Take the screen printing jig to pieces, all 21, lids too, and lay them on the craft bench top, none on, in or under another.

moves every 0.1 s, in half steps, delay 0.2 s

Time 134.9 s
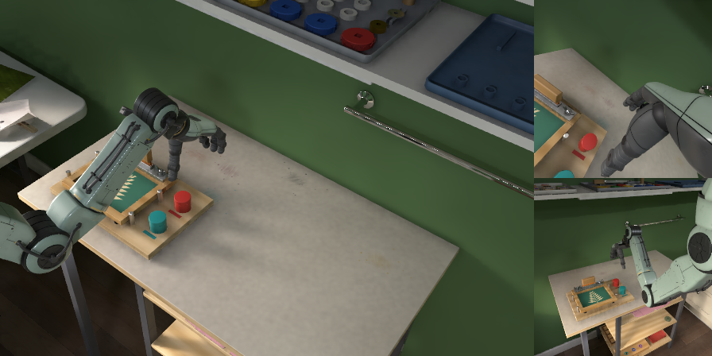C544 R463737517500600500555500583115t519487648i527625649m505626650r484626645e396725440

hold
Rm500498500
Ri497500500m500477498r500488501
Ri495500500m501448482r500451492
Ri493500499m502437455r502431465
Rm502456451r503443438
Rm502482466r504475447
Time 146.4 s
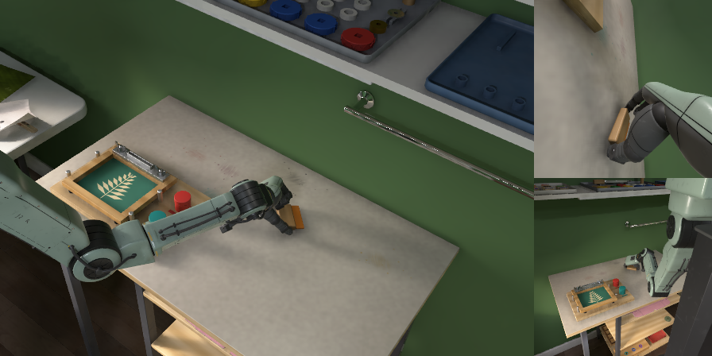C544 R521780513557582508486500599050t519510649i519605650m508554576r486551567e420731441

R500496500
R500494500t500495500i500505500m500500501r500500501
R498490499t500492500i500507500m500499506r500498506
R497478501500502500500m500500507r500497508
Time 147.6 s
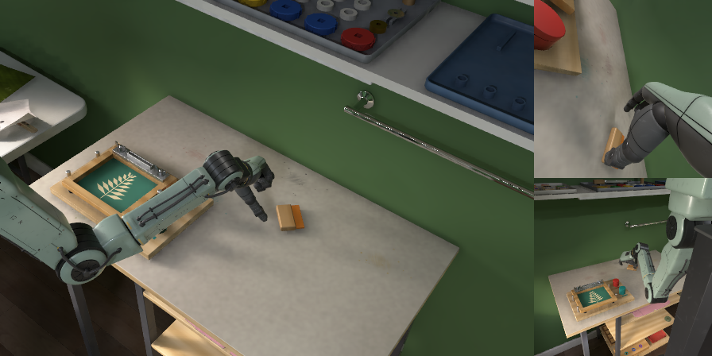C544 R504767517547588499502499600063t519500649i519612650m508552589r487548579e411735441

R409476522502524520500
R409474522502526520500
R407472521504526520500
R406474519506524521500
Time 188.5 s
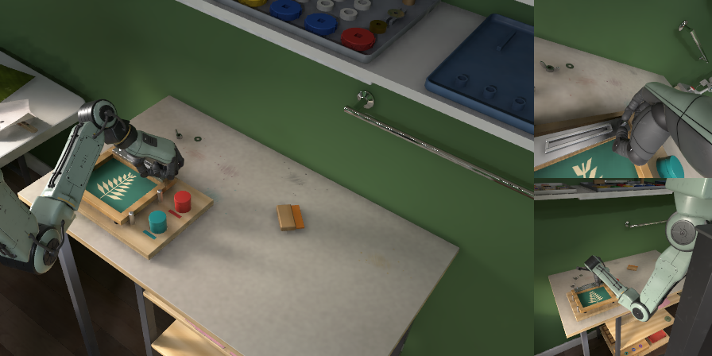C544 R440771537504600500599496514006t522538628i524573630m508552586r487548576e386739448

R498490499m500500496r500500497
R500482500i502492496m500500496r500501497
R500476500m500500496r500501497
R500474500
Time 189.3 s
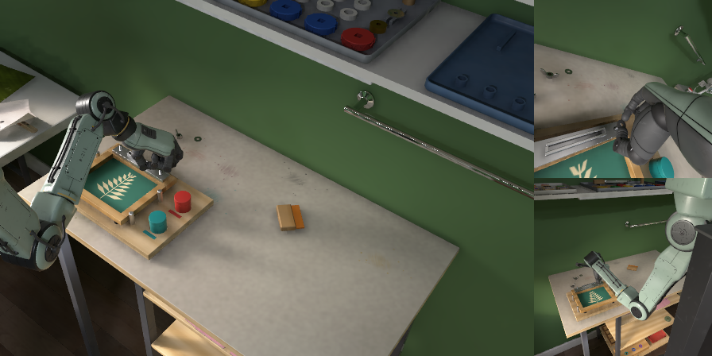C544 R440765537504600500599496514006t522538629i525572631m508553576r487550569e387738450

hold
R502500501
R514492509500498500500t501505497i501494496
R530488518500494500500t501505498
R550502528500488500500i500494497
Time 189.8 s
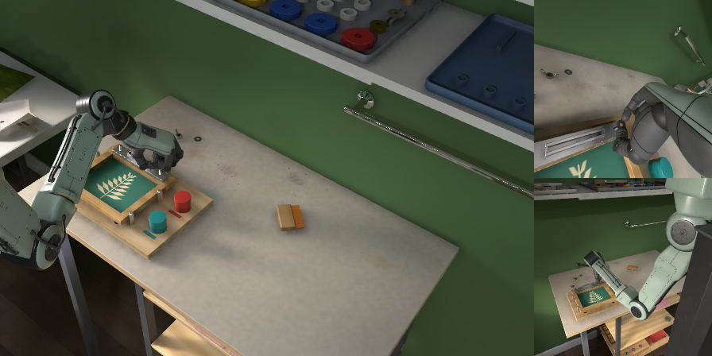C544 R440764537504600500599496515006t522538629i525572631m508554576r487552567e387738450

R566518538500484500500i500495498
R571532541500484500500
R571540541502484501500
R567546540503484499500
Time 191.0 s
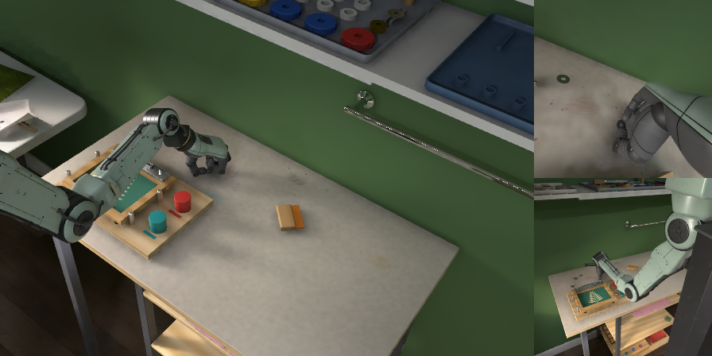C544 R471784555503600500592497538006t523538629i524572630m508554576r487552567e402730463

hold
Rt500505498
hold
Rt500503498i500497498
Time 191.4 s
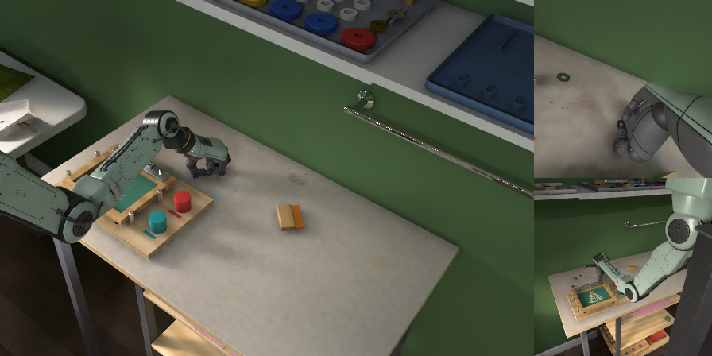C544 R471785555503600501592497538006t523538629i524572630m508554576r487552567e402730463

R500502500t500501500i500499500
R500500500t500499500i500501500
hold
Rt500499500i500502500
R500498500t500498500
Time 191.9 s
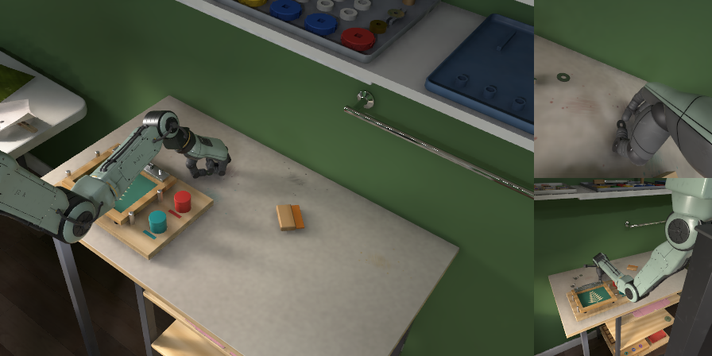C544 R471785555503600501592497538007t522537628i524572630m508554576r487552567e402730463

R500494500t500496501i499503500
R500476500t500496500i499505500m500499504r500498503
R502452501t500498500m500498508r500497507
R502428501m500498509r500497508
R501416498i500501500m500500508r500499507
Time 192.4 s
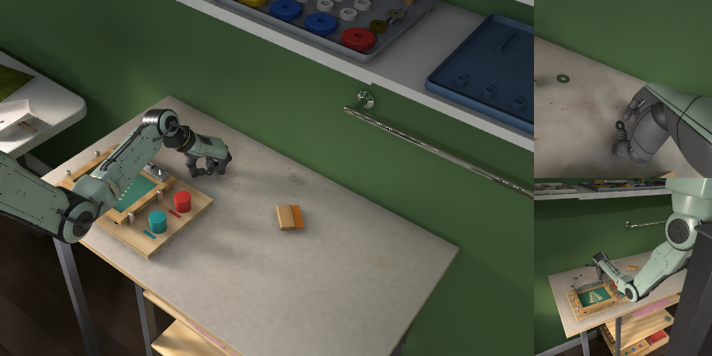C544 R471781555503600501592497538013t522533629i523577630m508553578r487551569e402730463

R501426498m499501505r500500505
R501446498m499501503
R502470501m500500502r500500502
hold
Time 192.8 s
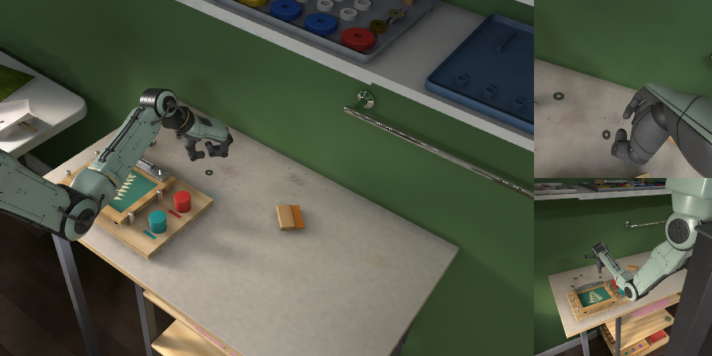C544 R471767554503600501592496538013t522533629i523579630m508552587r487549577e403729464

Rm500500501
hold
hold
Rt500497505i500504505m500500505
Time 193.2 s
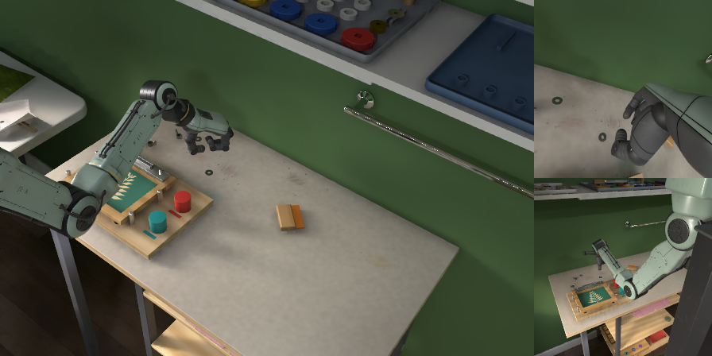C544 R471763555503600501592497538013t522533629i523579630m508552589r487549579e403729465

Rt500485516i498519517m499506526
Rt501469519i503535519m498532550
Rt499463512i506537510m500561550
Rt497471503m502563529
Ri505509499m502537507
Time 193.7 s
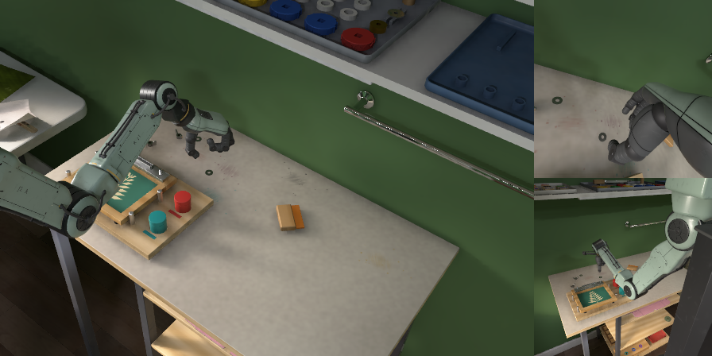C544 R471763555503600501592497538061t523509647i524609650m506570633r487549579e403729465

Rt498494499i503503499m501517500
hold
hold
R476492497500492500500t500502501i501500500m500497501
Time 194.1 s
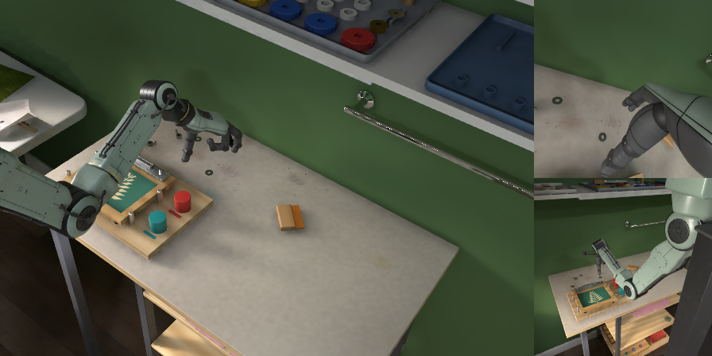C544 R471763555503600501592497538115t519487648i530623650m508623650r487549579e403729465

R447484494500482500500t500506501i501497499m500493500
R421476490499474502500t500509501i500494499m500490500
R406472487499468502500t500511501i500492499m500489500
R399474487499466502500t500509500i500492499m500489500
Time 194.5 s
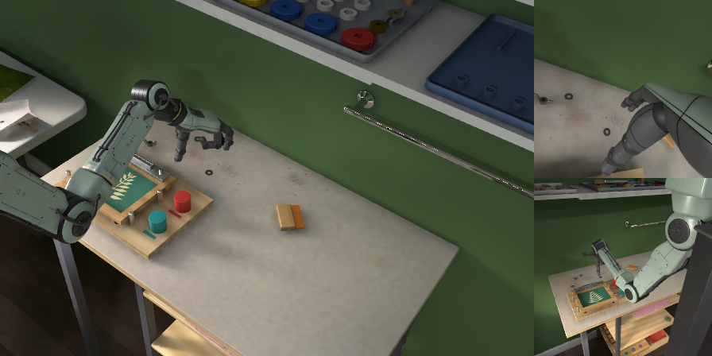C544 R464760554503600501588497547109t519490648i531618651m508620650r487549579e401731463

R397478488497466503500t500506500i500491500m500489500
R399484489497466503500t500503498i500490500m500490500
R401492489499468504500t500503498i500490500m500490500
R420506489497474503500t500506500i500489500m500490500
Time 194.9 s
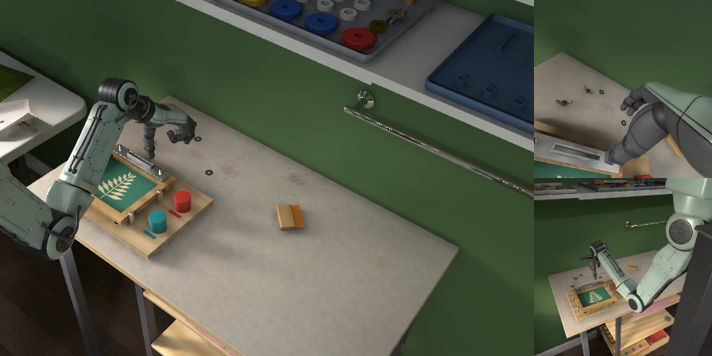C544 R441755551502600501574498568084t519502650i531606650m508605650r487549579e393735455

R444516493497482503500t500509500i500489500m500489500
R471520497499490504500t500510500i500489500m500489500
R492520499t500511500i500490500m500489500
R499512502t500511500i500490500m500489500
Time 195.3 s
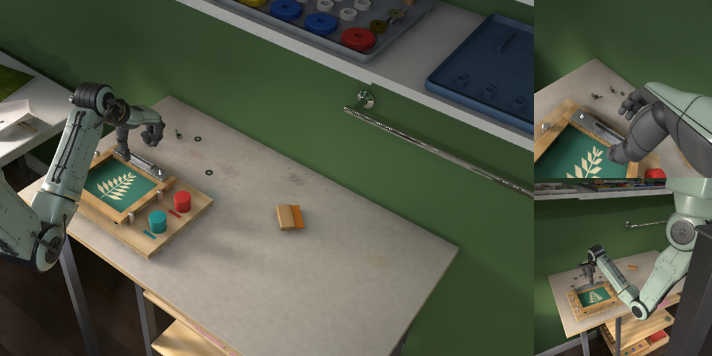C544 R425756549501600500561499579063t519510649i531592650m508592650r487549579e388738449

R500504500t500511500i500495500m500495500
Rt500511500i500495500m500495500
Rt500511500i500496500
Rt500502499i500498499m500497499
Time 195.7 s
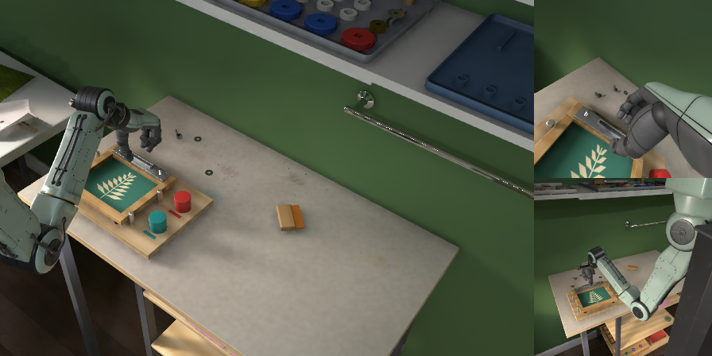C544 R425759549500600500560500580038t520524649i531582650m508581650r487549579e387738448

Rt501512497i499492498m500493497r500500498
R500504500t500502500i500500501m500501500r500500501
R500520500t500502501i500501501m500502501r500500501
R500534500t500500501i500501500m500501500r500500501
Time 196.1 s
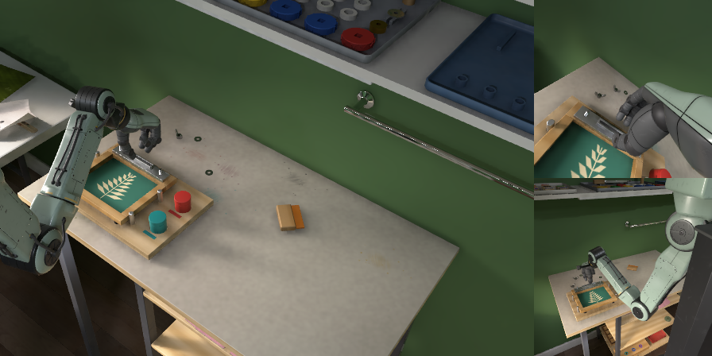C544 R425759549500600500560500580021t520535647i530575649m508574648r487549578e387738448

R500534500t500500501i500501500m500501501
R500524500
R500512500
hold
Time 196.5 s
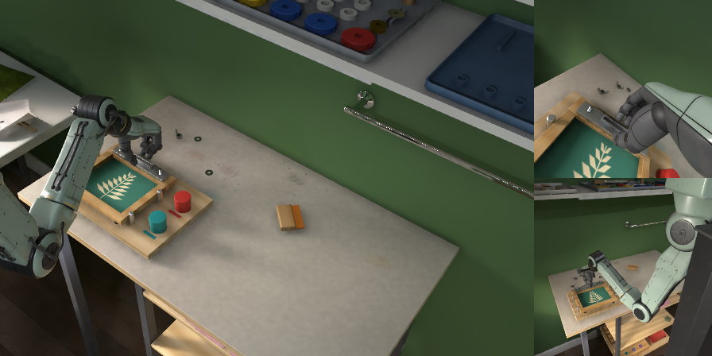C544 R425765549500600500560500580024t520534649i530577650m508578650r487549580e387739446

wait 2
Rt500505500i500497500m500496500
R500502500t500507500i500495500m500494500
Rt500507500i500495500m500494500
R500502500t500506499i500495500m500494499
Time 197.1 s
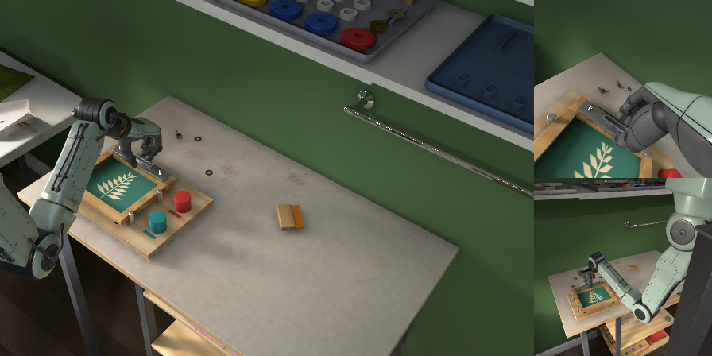C544 R425766549500600500560500580023t520535649i530577650m508577650r487549580e386739445

Ri500495500m500493499
Rt500501499i500495500m500496499
Rt500502500i500499500m500497499
Rt501515496i499495498m500493497r500500498
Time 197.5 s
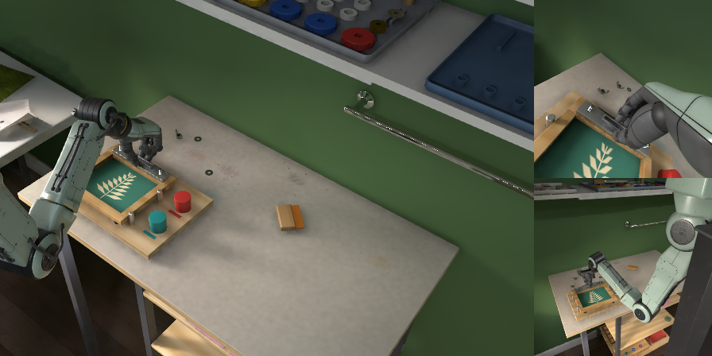C544 R425766549500600500560500580013t520539649i531570650m508573651r487549580e386739445

Rt503528490i498489495m499487494r500500496
Rt504536484i497484493m499482491
Rr500500496
Rt504533486i497482493m499480490r500500497
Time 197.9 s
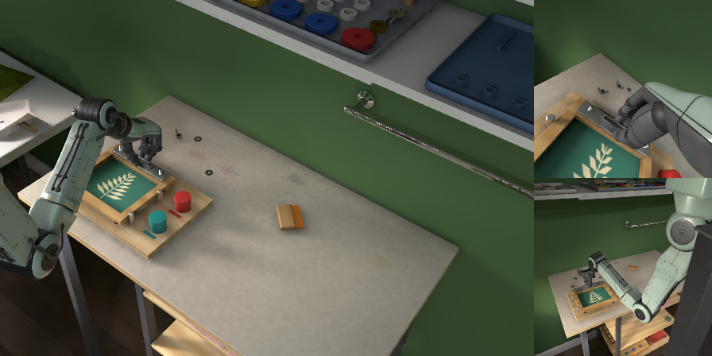C544 R425766549500600500560499580011t520541649i531570650m508573651r487549577e386739445

R500498500r500500497
R498490499r500501497
R498474499
R499462497r500501497
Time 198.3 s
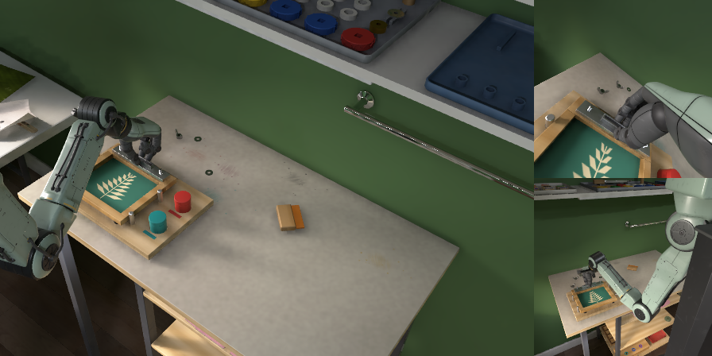C544 R425766549500600500560500580010t520543648i531571650m510574652r487549573e386739445

R499460497
R499468497m497479489r500501497
R498482499
hold
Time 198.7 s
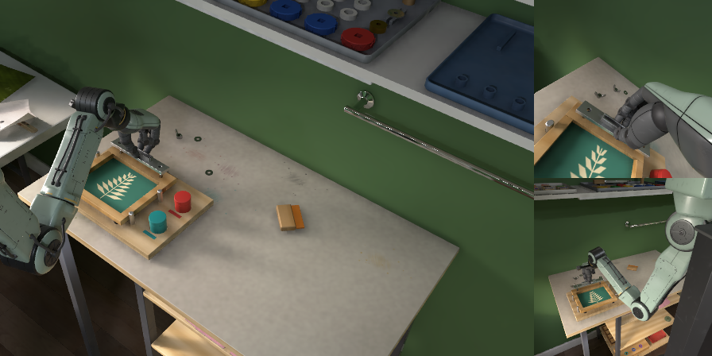C544 R425758549500600500560500580010t519543648i531570650m510574652r487550569e387739448

R500496500
hold
R504498499t505529488i497484494m499480490r500501499
R523498499t505526490i498486494m499482491
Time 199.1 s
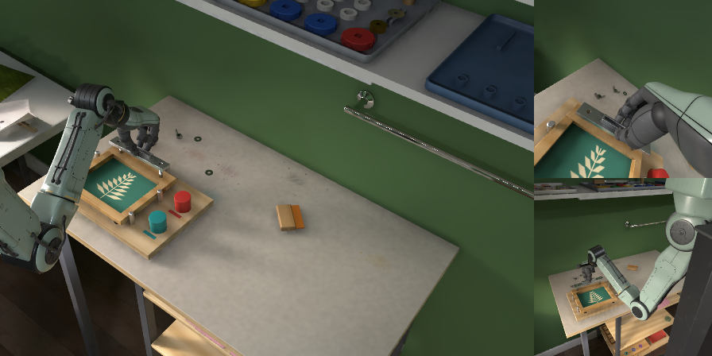C544 R425757549500600500560500580010t519543648i531570650m508574651r487551568e387738449

R549496499t505523492i498487495m499483492
R576500499t504521493i498488496
R595506497t504520493i498489496m498484492
R602508497t504520493i498490496m498485492
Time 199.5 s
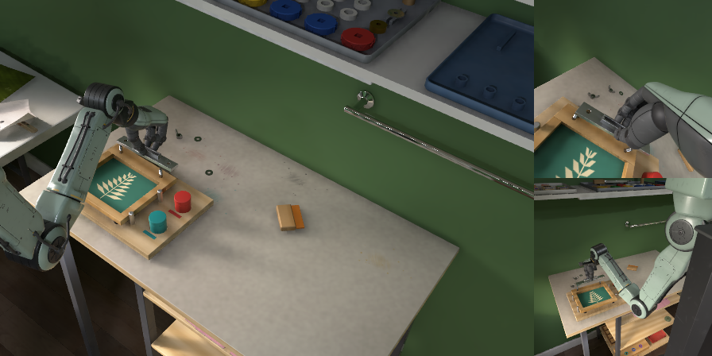C544 R435757549500600500560500580010t519542649i531569650m509574652r487552567e391737450

R600510496t504519494m498486493
R599510498
R599512498t503518494
R601514498m500491496
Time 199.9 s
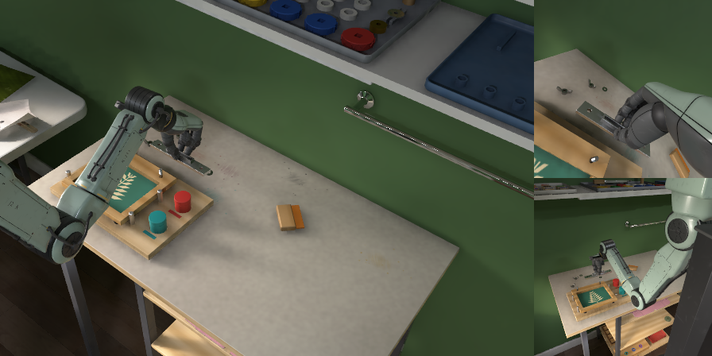C544 R455759548499600499560501580011t520542649i530570650m508573651r487552567e398735453

R602514497
R600514496m500493497
R599514498
R601516500
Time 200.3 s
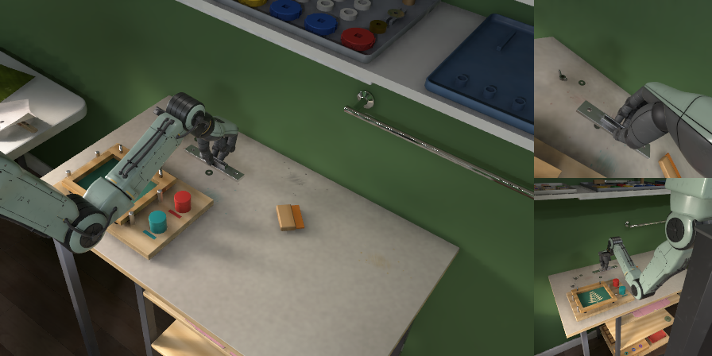C544 R477762548499600499560501580009t521542649i530570650m508570649r487552567e409731457

R600518502
R599524500
R596526495
R583528495
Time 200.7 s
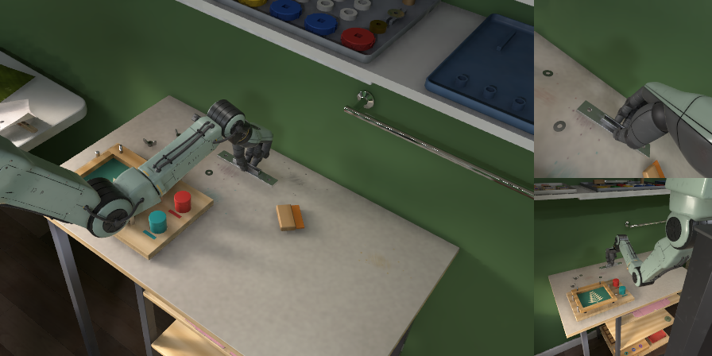C544 R500767548499600499560501580009t521542649i530570650m508570649r487552567e422723462

R570530497
R550530501
R529528501
R512522502
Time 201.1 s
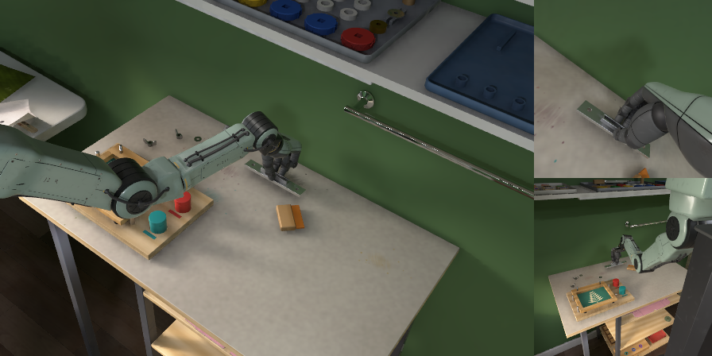C544 R518774546499600499560501580009t521542649i530570650m508570649r487552567e435712466

R502514501t501518494
R498508499
R498504499501500498500
hold
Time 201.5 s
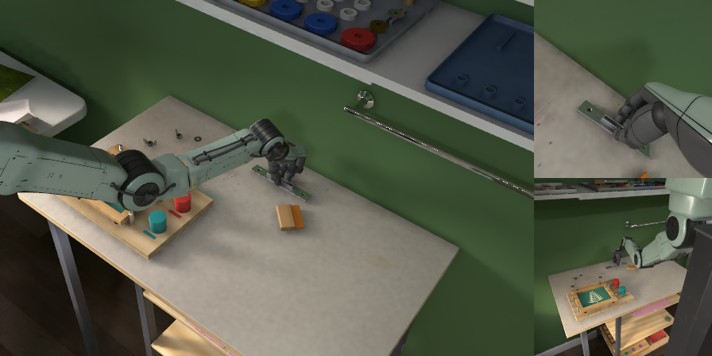C544 R520778547500600500560500580009t520542649i530570650m508570649r487552567e439708467

hold
Rt500512496i499494498m500496498
R498502499t500503500i500499500m500499500
Rt500499500i500501500m500501500
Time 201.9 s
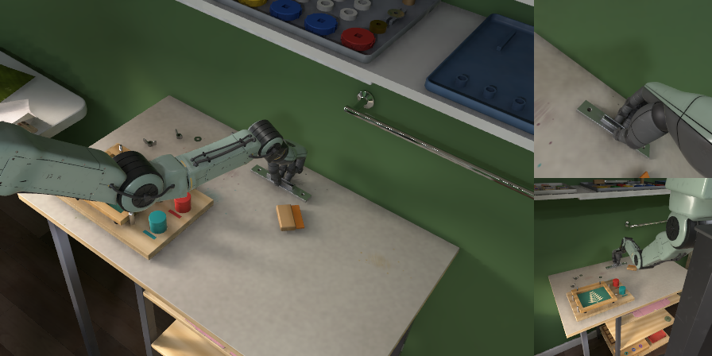C544 R520778547501600500560499580009t520542649i530570650m508570649r487552567e439708467

hold
R499500502i500501500m500501500
R497496501t500500499i500502500m500501500
R493482502t500497500i500504500m500504500
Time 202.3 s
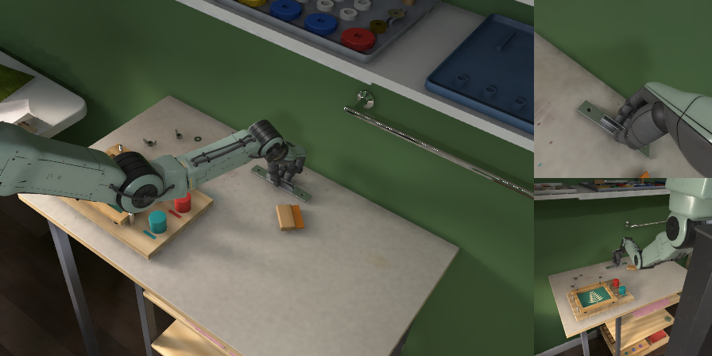C544 R520778547501600500560499580013t520539649i530571650m508571650r487552567e439709467

R485468501t500493500i500508500m500507500r500498505
R461464502t500491500i500510500m500510500r500497507
R438470503t500490500i500510500m500511500r500497508
R421474504t500490500i500510500m500511500r500499507
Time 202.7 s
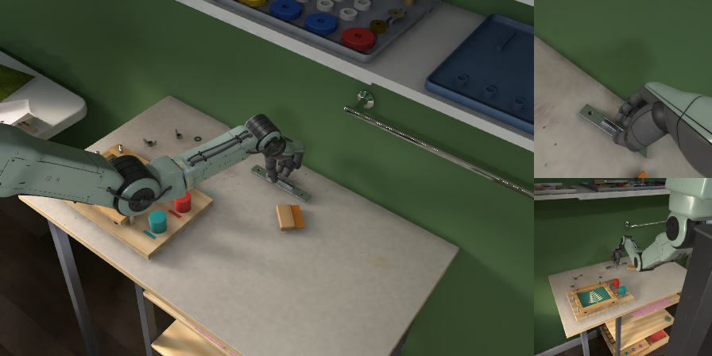C544 R518773547501600500560499580023t520535649i531577650m508577650r487550570e437711466

R410474505t499489500i500510500m500511500r500500505
R400476504t500489500i500511500m500511500r500500503
R396476503t500489500i500511500m500511500r500500502
R394476502t500490500i500510500m500510500
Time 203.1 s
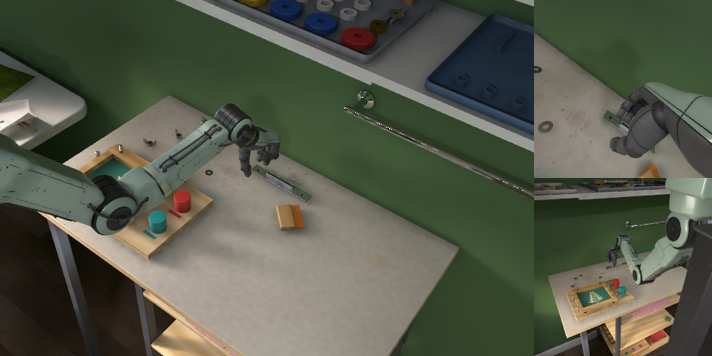C544 R499767548501600501560499580050t519522649i531591650m508592650r487548578e425721462

R397480501m500506500
R397484501
R398486503
R398486503
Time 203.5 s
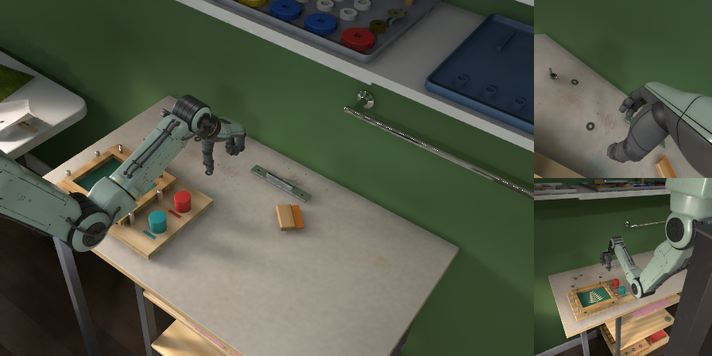C544 R476762548501600501560499580073t519511649i531602650m508603650r487548580e411730458

R394482504
R394482504
R396486503
R398492503
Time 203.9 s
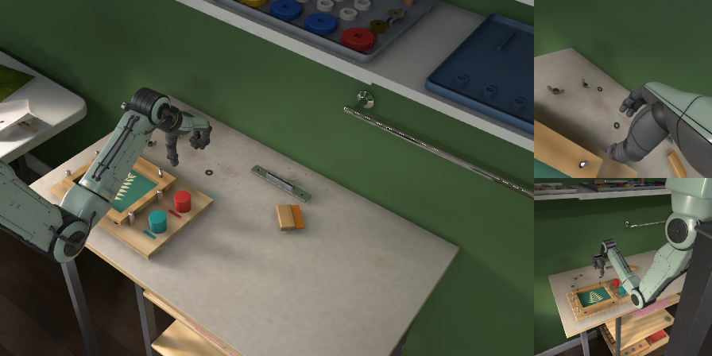C544 R453758549501600501560499580073t519510649i531602650m508603650r487548580e399735454

R400498506
R417510505
R442522503
R468526500
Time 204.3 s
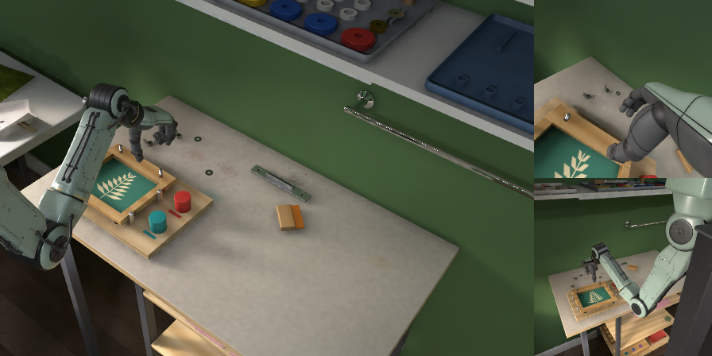C544 R431757549501600500560499580073t519510649i531602650m508603650r487548580e390737450

R489522501
R497514501
R500506500
hold
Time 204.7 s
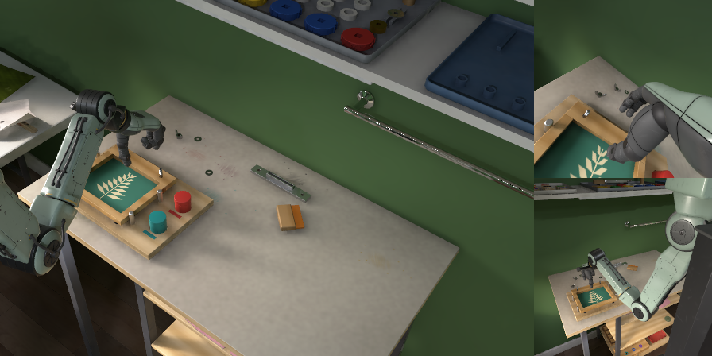C544 R425762550501600500560500580073t519510649i531602650m508603650r487548580e387739447

hold
R498522499t500502500i500498500m500498500
R498540499t500506500i500494500m500494500
R499540497t500509500i500491500m500491500
R500530500t500511500i500490500m500490500
